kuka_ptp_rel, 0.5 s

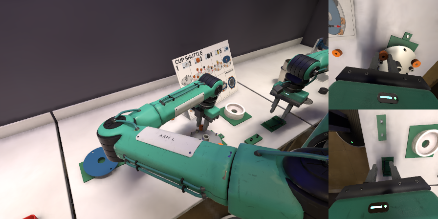R joints 84 56 -90 142 -97 90 -14, 360 -202 980, 0 0 -100, 98 17 0, 36. L joints 72 31 -84 112 74 -92 -1, 495 79 912, -1 0 -100, -98 -17 0, 25. Torso joints 663. Base. Camera 78 487 1471, 68 -36 -64, -47 -88 0

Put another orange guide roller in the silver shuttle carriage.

L: PTP_REL {A1 -0.43, A2 -0.01, A3 -0.27, A4 -0.40, A5 -0.52, A6 0.43, A7 -0.32}
L: GRIP(19.6)
